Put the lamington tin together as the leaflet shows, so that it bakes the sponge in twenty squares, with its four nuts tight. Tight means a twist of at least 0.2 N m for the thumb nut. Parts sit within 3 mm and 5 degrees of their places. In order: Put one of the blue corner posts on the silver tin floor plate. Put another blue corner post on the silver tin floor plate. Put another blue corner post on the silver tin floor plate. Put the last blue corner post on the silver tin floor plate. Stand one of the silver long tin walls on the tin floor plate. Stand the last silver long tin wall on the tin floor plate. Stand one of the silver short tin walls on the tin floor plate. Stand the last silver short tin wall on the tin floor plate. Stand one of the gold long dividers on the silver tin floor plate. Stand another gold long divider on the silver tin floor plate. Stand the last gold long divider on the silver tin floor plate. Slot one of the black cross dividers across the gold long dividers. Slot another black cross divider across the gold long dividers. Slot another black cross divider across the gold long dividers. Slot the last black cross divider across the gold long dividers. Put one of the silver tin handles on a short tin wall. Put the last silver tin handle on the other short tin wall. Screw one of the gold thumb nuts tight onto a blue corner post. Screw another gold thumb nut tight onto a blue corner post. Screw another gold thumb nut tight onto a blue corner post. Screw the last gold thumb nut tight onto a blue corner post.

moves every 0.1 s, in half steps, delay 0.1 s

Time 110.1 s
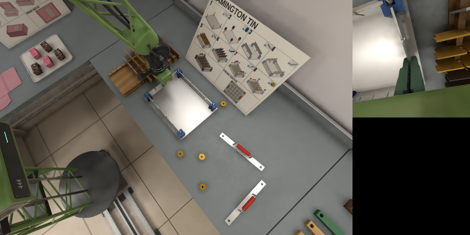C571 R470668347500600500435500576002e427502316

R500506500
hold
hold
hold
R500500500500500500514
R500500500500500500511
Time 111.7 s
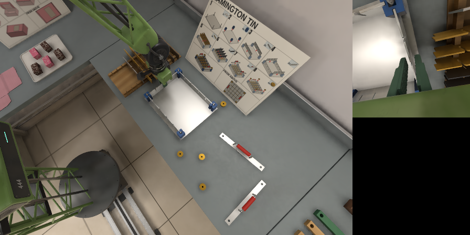C571 R470664347500600500435500576017e426499315

R500464500500496500500
R498464501500492500500
R492466505500482500500
R483472511500472500500
R476482515500466500500
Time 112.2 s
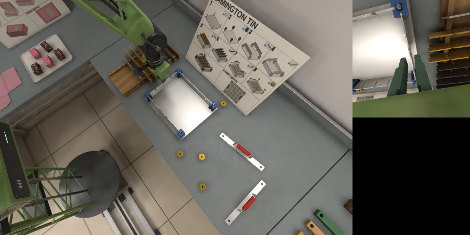C571 R468655348501600500426500567017e421492313

R470490516500466500500
R468496517500468500500
R468500520500468500500
R468500520500466500500
R467500519498466501500
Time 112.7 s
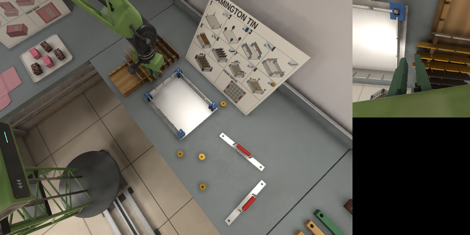C571 R460654353501600500409500541017e415490317

R466500517500468500500
R467500519500468500500
R468500517500466500500
R468500520501466502500
R468500520501468502500
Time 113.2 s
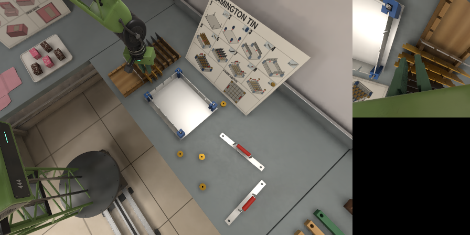C571 R451654358500600500401500511017e410489321

R468500520500468500500
R468500517500466500500
R467500519500466500500
R468500517500468500500
R467500519500468500500
